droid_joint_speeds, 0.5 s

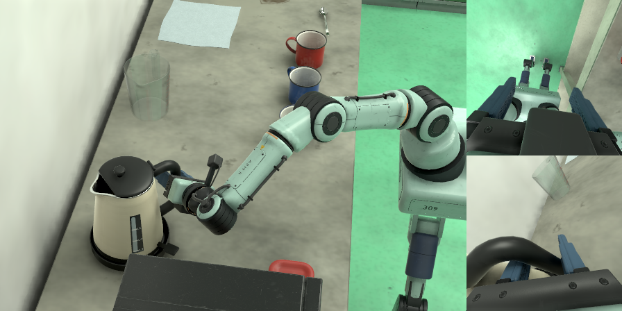R joints 51 42 12 57 -85 91 -28, 166 -735 127, -73 -59 -34, -39 78 -49, 47. L joints -56 23 -10 62 -16 103 42, 296 -31 369, 0 0 -100, 0 -100 0, 94. Torso joints 280. Camera 1352 -450 1407, -70 -9 -71, -14 99 2

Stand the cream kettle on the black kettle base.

[0.00, 0.06, -0.01, -0.07, 0.01, 0.01, -0.09, 0.34, 0.00, 0.01, 0.00, -0.01, 0.00, 0.01, 0.00, 0.00, 0.000]
